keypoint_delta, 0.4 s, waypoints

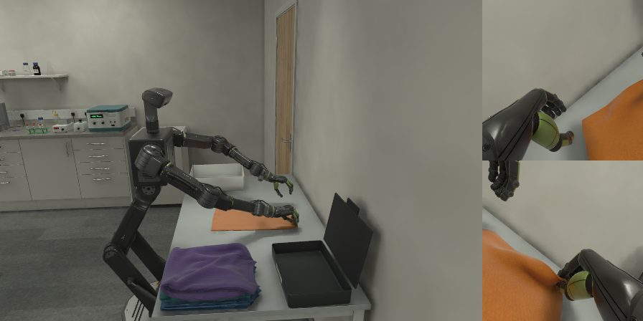R 260 815 1540, 57 81 12, 80 -58 16, 0, tips 13 40 124, 22 51 126, 2 50 125, -12 47 121, -27 49 110. L 244 758 1768, 38 93 -4, -92 38 8, 40, tips 15 -19 124, 21 -75 125, 4 -74 126, -13 -75 122, -27 -77 109. Base. Camera 852, -1 30 95, 100 2 0

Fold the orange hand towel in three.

R499500500t507539478i496475487m504490494l500501500 L499501499504497499496501500t500500500i500500500m500500500l500500500 B500500500
